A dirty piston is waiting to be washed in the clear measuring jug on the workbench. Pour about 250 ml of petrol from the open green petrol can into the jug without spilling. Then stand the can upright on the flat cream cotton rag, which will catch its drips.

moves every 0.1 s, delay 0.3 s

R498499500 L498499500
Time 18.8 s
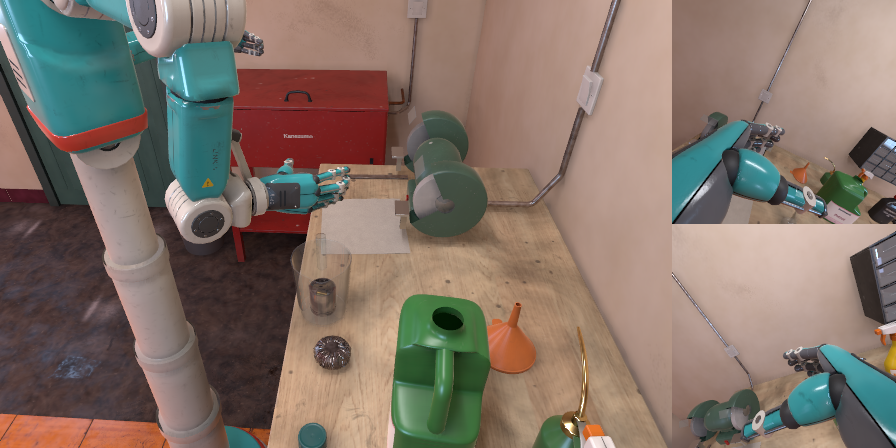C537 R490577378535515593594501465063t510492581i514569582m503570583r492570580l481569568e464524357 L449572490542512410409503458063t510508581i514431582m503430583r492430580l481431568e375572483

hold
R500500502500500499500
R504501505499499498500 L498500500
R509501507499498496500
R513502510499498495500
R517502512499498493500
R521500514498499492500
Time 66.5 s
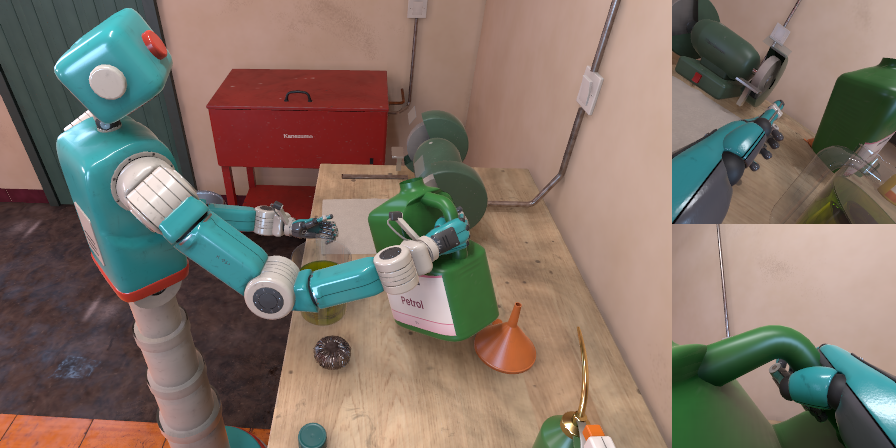C537 R548622413536521591584450478000t524543567i513523547m504522547r494519544l486519543e469638387 L489665452551500414414500449000t543437553i515446569m503445573r491449570l479455560e405650464

hold
hold
hold
hold
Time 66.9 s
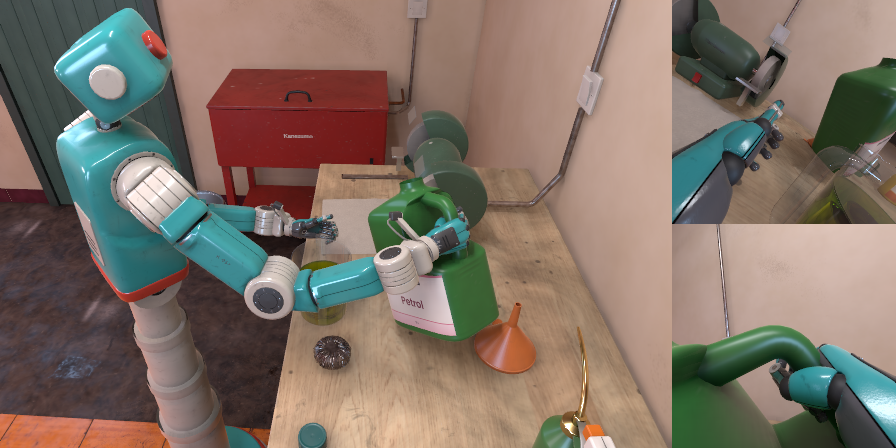C537 R548622413536521591584450478000t524543567i513523547m503522547r494519544l486519543e469638387 L489665452551500414414500449000t543437553i515446569m503445573r491449570l479455560e405650464

Rt498505497
Rm500507490
hold
hold
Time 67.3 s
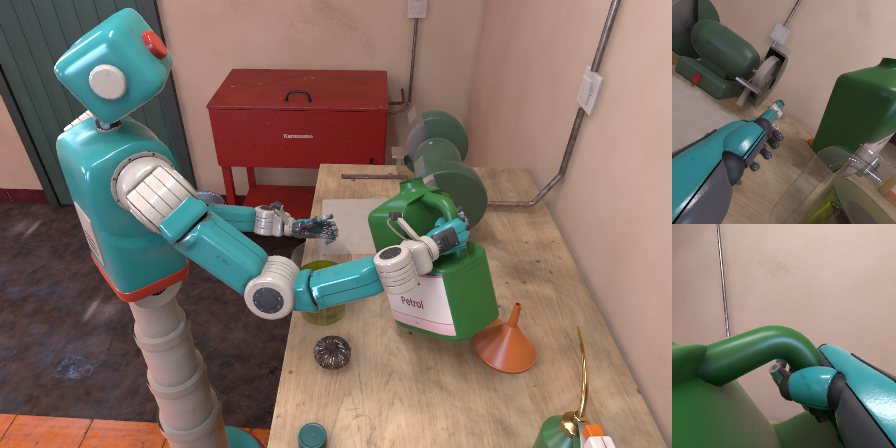C537 R548622413536521591584450478000t524543567i513523547m503522547r494519544l486519543e469638387 L489665452551500414414500449000t543437553i515446569m503445573r491449570l479455560e405650464

Rm501507490
hold
hold
hold
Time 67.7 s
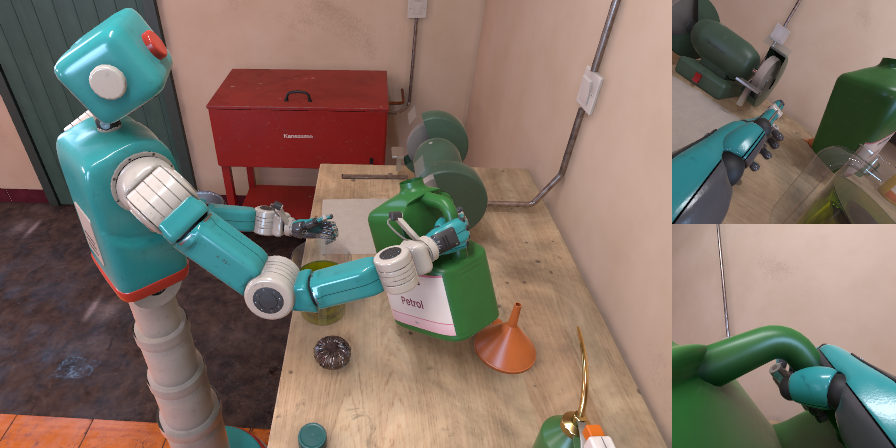C537 R548622413536521591584450478000t524543567i513523547m503522547r494519544l486519543e469638387 L489665452551500414414500449000t543437553i515446569m503445573r491449570l479455560e405650464

Rl500508485
hold
Ri502507488
hold
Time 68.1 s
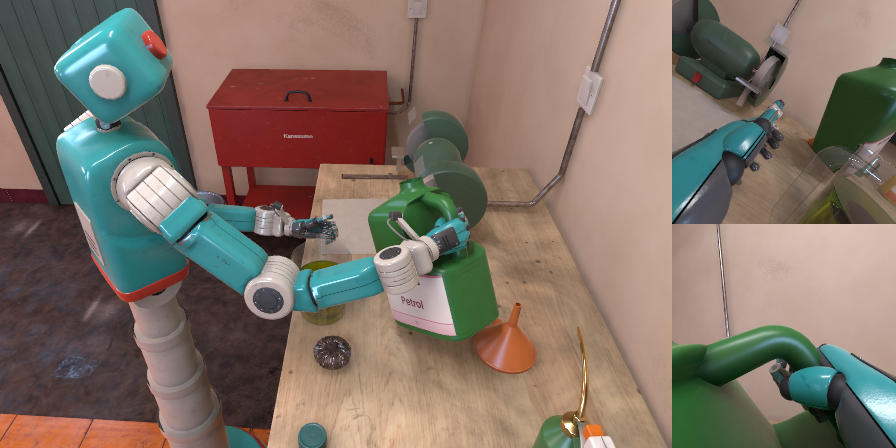C537 R548622413536521591584450478000t524543567i513523547m504522547r494519544l486519543e469638387 L489665452551500414414500449000t543437553i515446569m503445573r491449570l479455560e405650464

hold
hold
Rt499504498
Rm499507491
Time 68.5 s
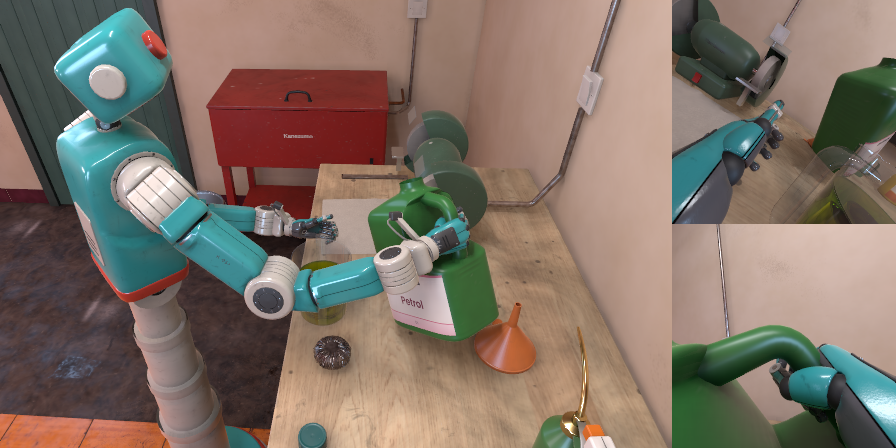C537 R548622413536521591584450478000t524543567i513523547m504522547r494519544l486519543e469638387 L489665452551500414414500449000t543437553i515446569m503445573r491449570l479455560e405650464

Ri501507488
hold
hold
Rm500507490
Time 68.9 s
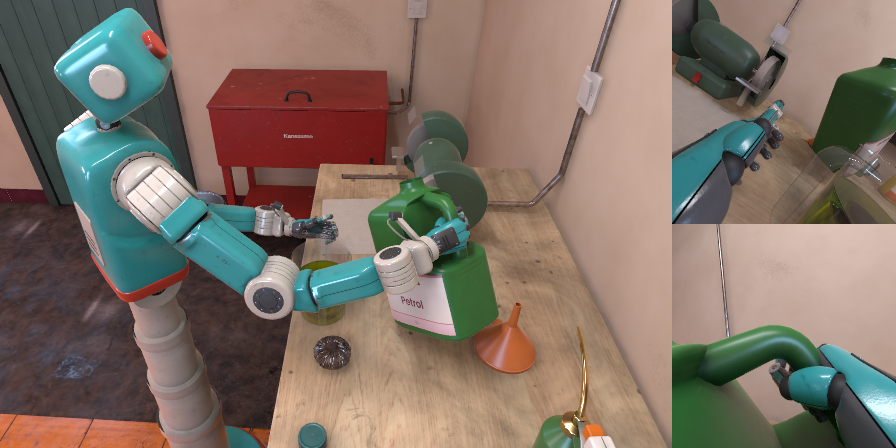C537 R548622413536521591584450478000t524543568i513523547m503522547r494519544l486519543e469638387 L489665452551500414414500449000t543437553i515446569m503445573r491449570l479455560e405650464

hold
hold
Rt498505497r498509491
hold
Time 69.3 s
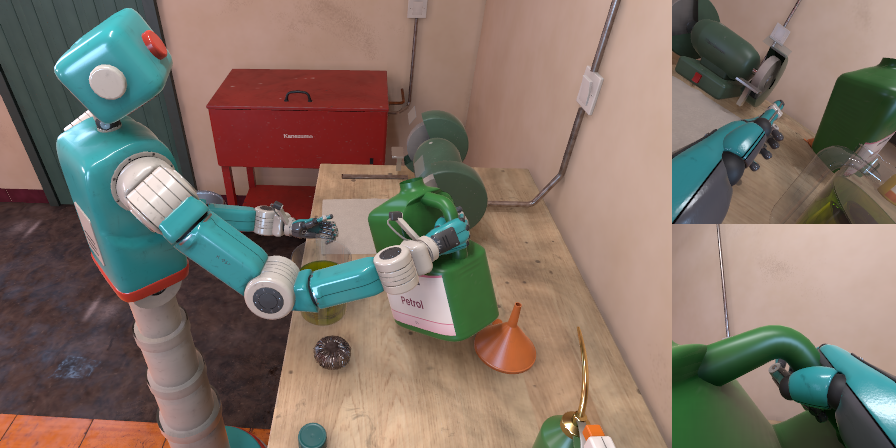C537 R548622413536521591584450478000t524543568i513523547m503522547r494519544l486519543e469638387 L489665452551500414414500449000t543437553i515446569m503445573r491449570l479455560e405650464

hold
Rm501507490
Rr499509491
hold
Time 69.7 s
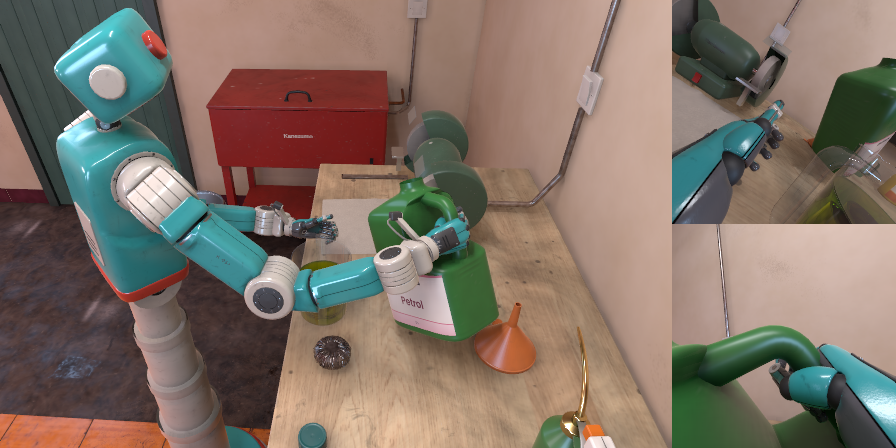C537 R548622413536521591584450478000t524543568i513523547m503522547r494519544l486519543e469638387 L489665452551500414414500449000t543437553i515446569m503445573r491449570l479455560e405650464

hold
Rr500509491
Rm500507490l500508486
hold
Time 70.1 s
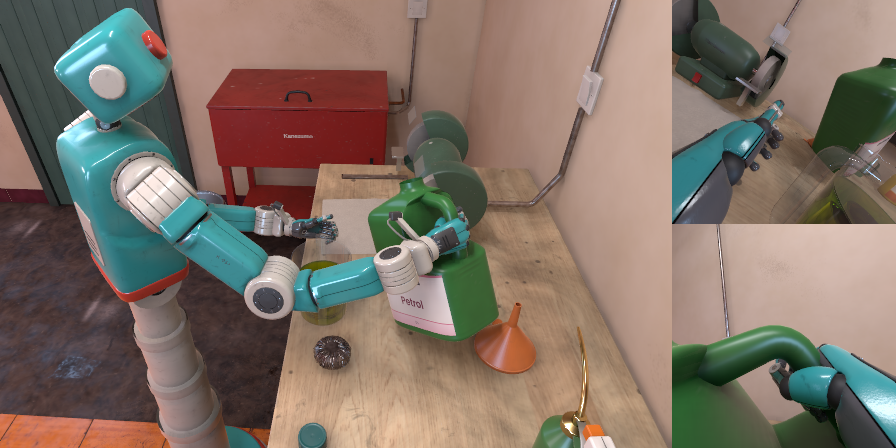C537 R548622413536521591584450478000t524543568i513523547m504522547r494519544l486519543e469638387 L489665452551500414414500449000t543437553i515446569m503445573r491449570l479455560e405650464

hold
hold
L499498494
Rl499508486 L500498488e505498497
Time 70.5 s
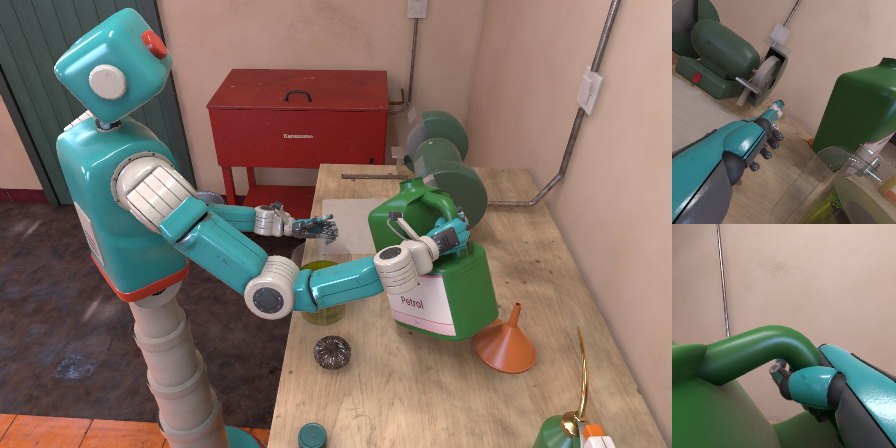C537 R548622413536521591584450478000t524543568i513523547m504522547r494519544l486519543e469638387 L489665452551500414414500449000t543437553i515446569m503445573r491449570l479455560e405650464

L501497483e505498497
Rt498505496 L501497481e505498496
L500497482e505498494
Rm499507490 L499498485e504498494
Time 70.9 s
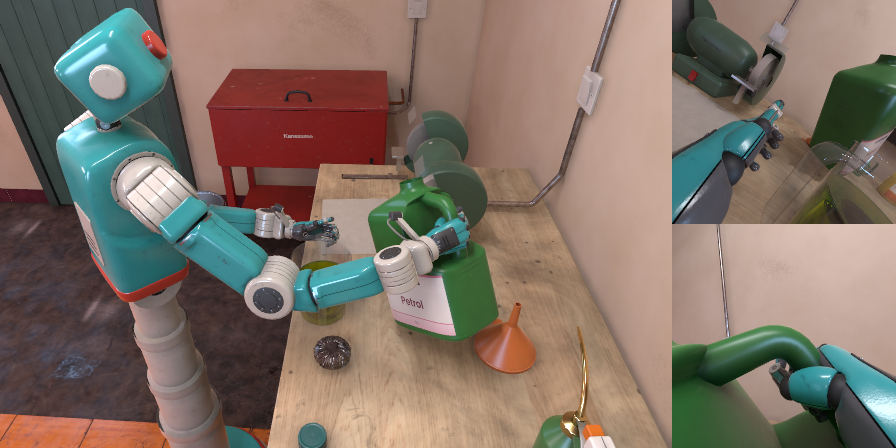C537 R548622413536521591584450478000t524543568i513523547m504522547r494519544l486519543e469638387 L490665448551500414414500449000t543437553i515446569m503445573r491449570l479455560e406650463

L498499486e503499494
Rr499509491 L497499487e503499494
Rt499504498 L496498489e501499496
Rm500507490 L495498491e500500498
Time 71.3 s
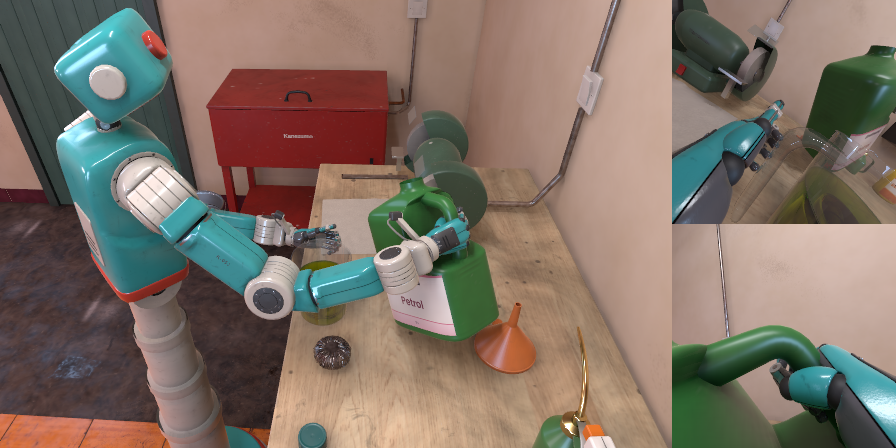C537 R548622413536521591584450478000t524544566i513523547m503522547r494519544l486519543e469638387 L491664441551500414414500449000t543437553i515446569m503445573r491449570l479455560e406650461

L495498494e501499498
Rt498504498 Le503498499
hold
Li500509495m500510495r501509495l501507496
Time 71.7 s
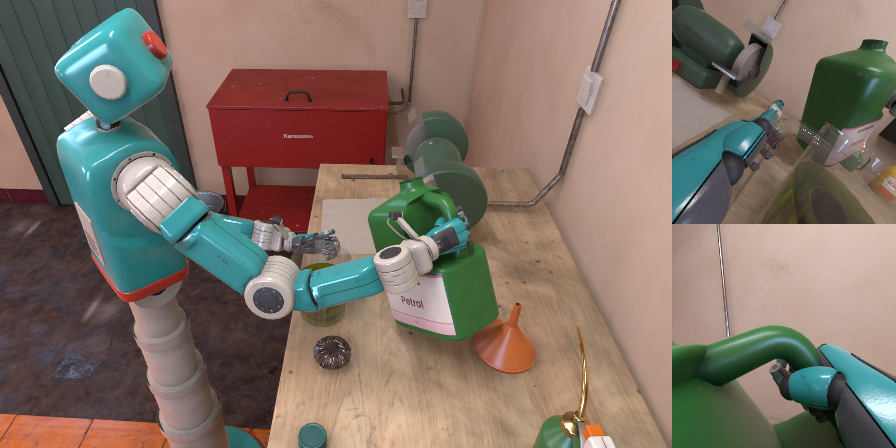C537 R548622413536521591584450478000t524543567i513523547m503522547r494519544l486519543e469638387 L490664437551500414414500449000t543437553i515446569m503445573r491449570l479455560e405650460

Rm501507490l500509486
Li500508495m500509494r501508494l500507495
Rr498509491 Li500507494m500507493r500507493l500501500
Li500506494m500506493r500506493l500499501
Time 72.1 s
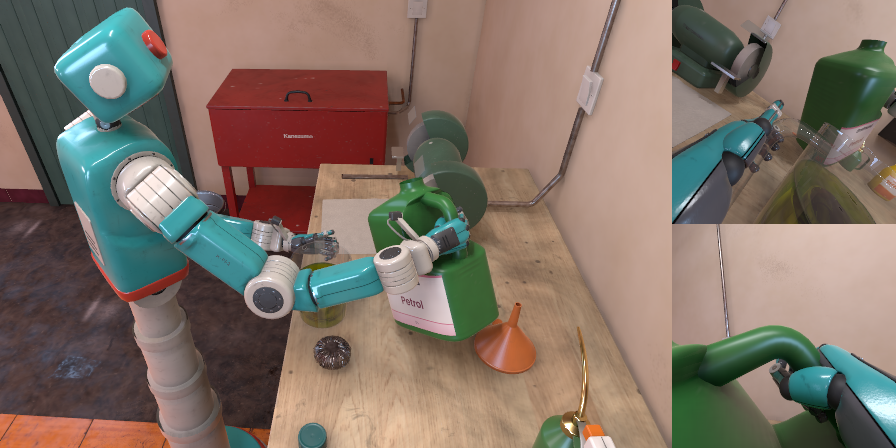C537 R548622413536521591584450478000t524543567i513523547m503522547r494519544l486519543e469638387 L490664437551500414414500449000t542437553i515452567m503450570r492454567l480459558e405650460

Li499505494m500506493r500505493
Li499504493m500505493r500504493
Rt499504497m500507490r499509491 Li500504493m500505492r500504493
Li500504493m500504492r500503496
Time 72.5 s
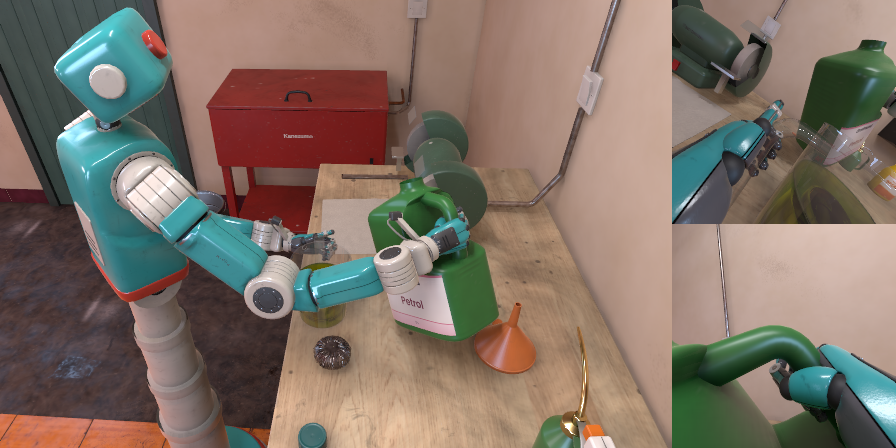C537 R548622413537521591584450478000t524543567i513523547m504522547r494519544l486519543e469638387 L490664437550500414414500450000t542437553i515461559m503460562r492463559l480461557e405650460

Li500500501m500504492r500499501
Li500500499m501500500r500500499l500501499
Rr500509491 Li500500499m500500499l500502499
Rl499508486 Lm500501498l500502498
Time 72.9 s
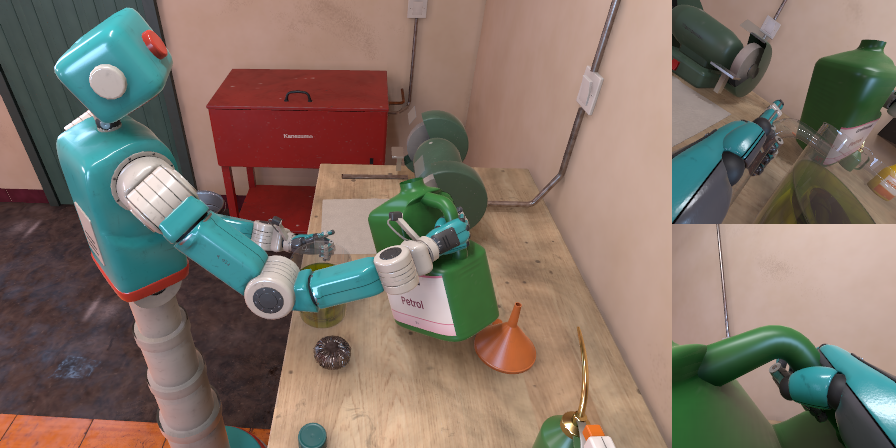C537 R548622413537521591584450478000t524543567i513523547m504522547r494519544l486519543e469638387 L490664437550500414414500450000t543437552i515465552m503466553r492467553l480461557e405650460

Li500501497m500501497r500501498l500502498
Rt498503498 Lm500501497r500501497l500502498
Rm499507490 Li500501497m500501497r500501497l500502498
Li500501497m500501496r500501497l500502498
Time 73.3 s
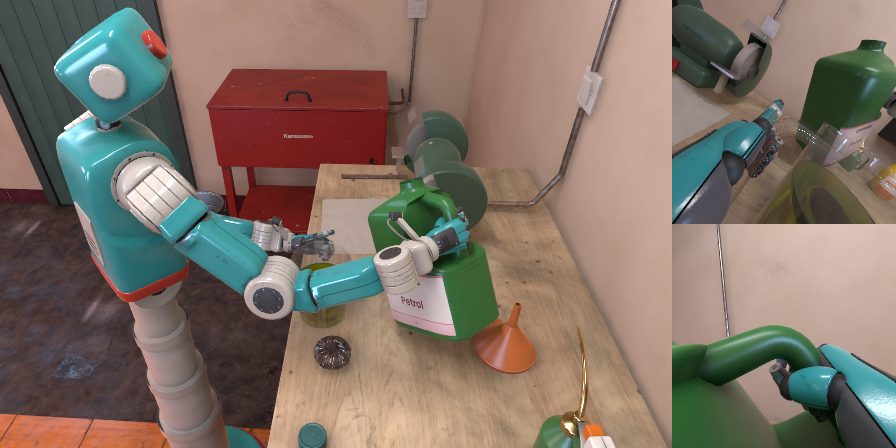C537 R548622413537521591584450478000t524543567i513523547m504522547r494519544l486519543e469638387 L490664437550500414414500450000t543437552i515465553m503467552r492466553l480462555e405650460

Li500501497r500501497
Li500501497m500501496
Li500501497r500501497l500501499
Rm500507490 Li500501497
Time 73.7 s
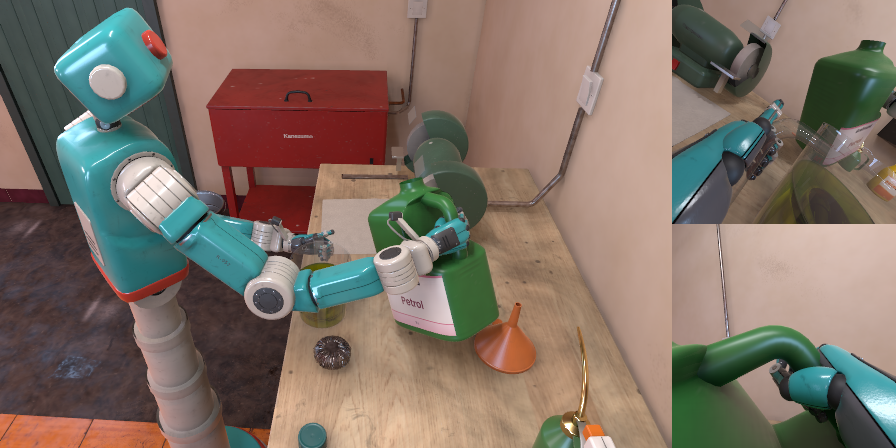C537 R548622413537521591584450478000t524543567i513523547m503522547r494519544l486519543e469638387 L490664437550499414414500450000t543437552i515466551m503468551r492468551l480465553e405650459

Rr499509491 Li500501497m500501496r500501497l500501499
Li500501497
Rm501507490 Lr500501497l500501499
Li500501497
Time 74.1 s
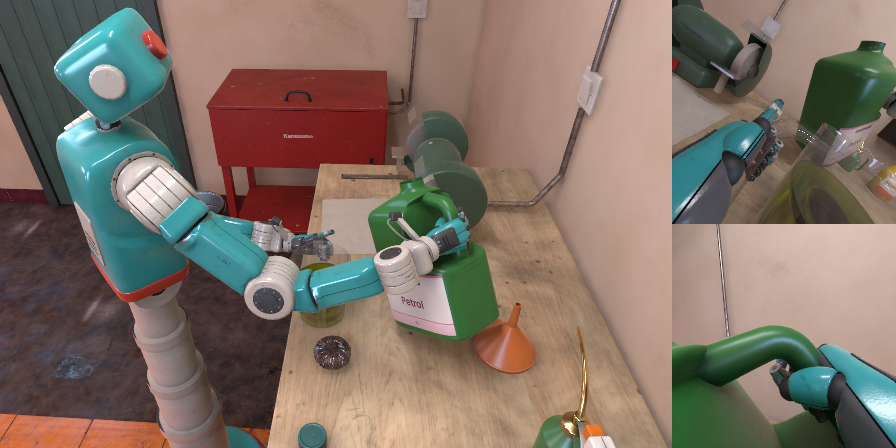C537 R548622413536521591584450478000t524543567i513523547m503522547r494519544l486519543e469638387 L490664436551499414414500449000t543437552i515468550m503469550r492468551l480465553e405650459

Lm500501496r500501497l501501499
Li500501496
Lr500501497l500501499
hold
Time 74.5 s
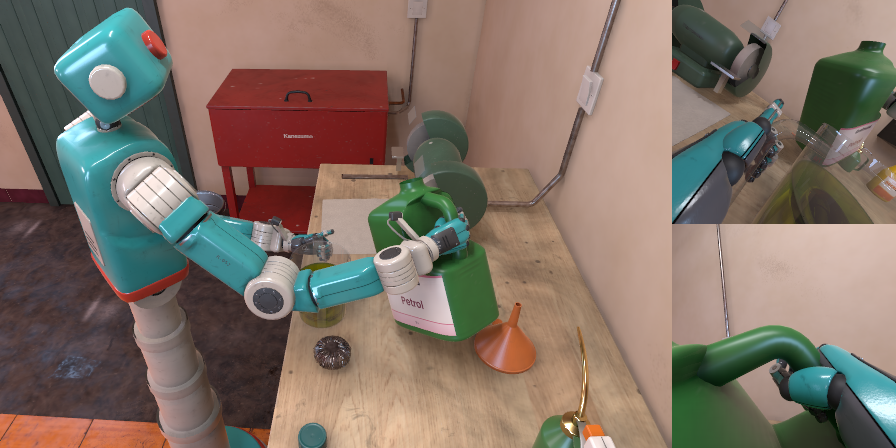C537 R548622413536521591584450478000t524543567i513523547m504522547r494519544l486519543e469638387 L490664437551499414414500449000t543437552i514468550m503469550r492469550l480466552e405650459

Rt499504498l500509486 Lr500501497l500501499
Lm500500496
Ll500501499
Rm500507489 Lr500501497
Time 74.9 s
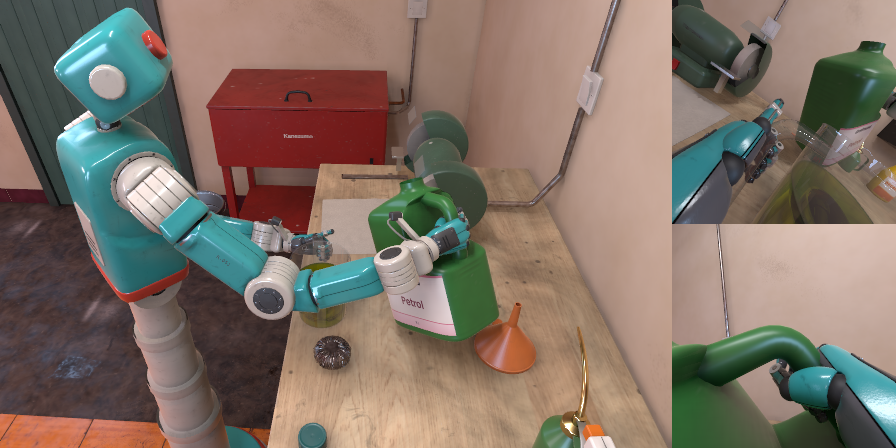C537 R548622413536521591584450478000t524543567i513523547m504522547r494519544l486519543e469638387 L490664436551499414414500449000t544437552i514469549m503470549r492470550l481467551e405650459

Rr498509491 Ll500501499
hold
Ll500501498
Rm499507490
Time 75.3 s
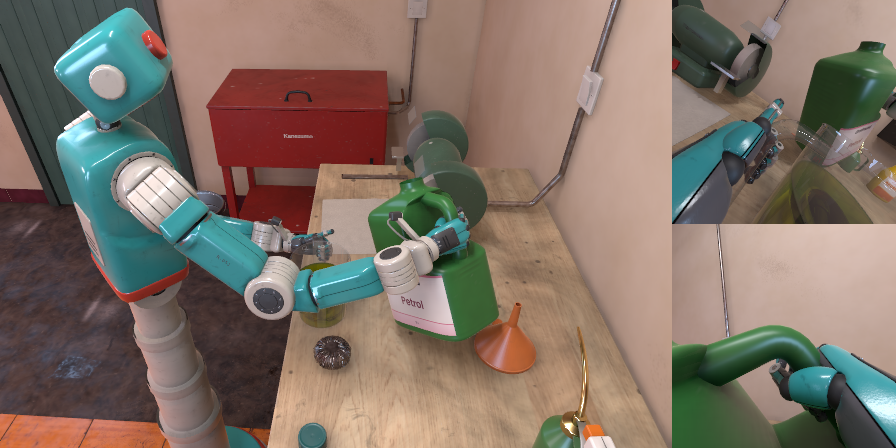C537 R548622413536521591584450478000t524543567i513523547m504522547r494519544l486519543e469638387 L490664436551499414414500449000t544437552i514469549m503470549r492470549l481468551e405650459

Rr499509491
hold
Rm500507490 Lr500501497
Rl499508486
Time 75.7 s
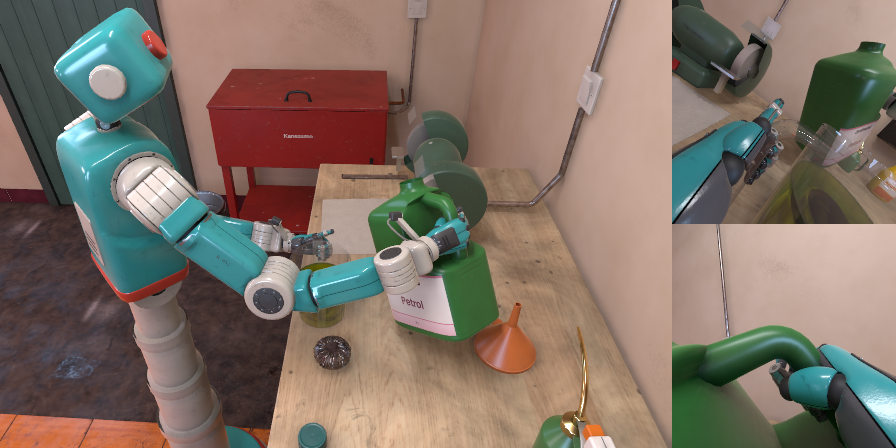C537 R548622413536521591584450478000t524543567i513523547m503522547r494519544l486519543e469638387 L490664436551499414414500449000t544437552i514469549m503470549r492470549l481469550e405650459

Ri501508489r500509491
hold
hold
hold
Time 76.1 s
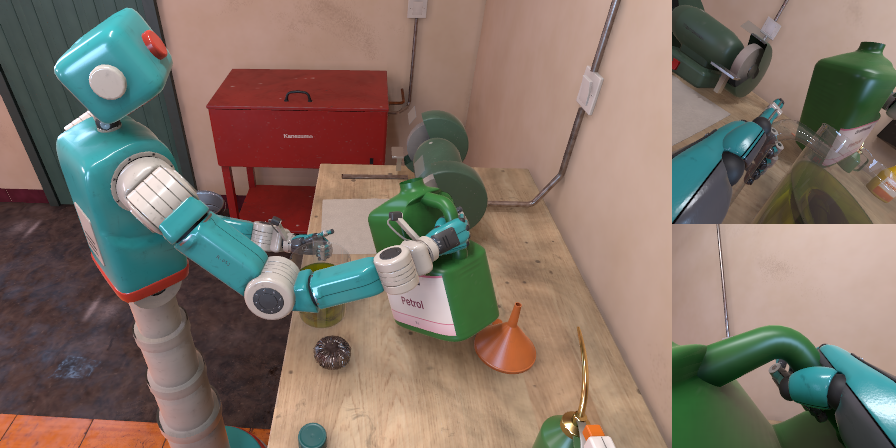C537 R548622413536521591584450478000t524543567i513523547m503522547r494519544l486519543e469638387 L490664436551499414414500449000t544437552i514469549m503470549r492471549l481469550e405650459

hold
hold
Rm501507490
hold
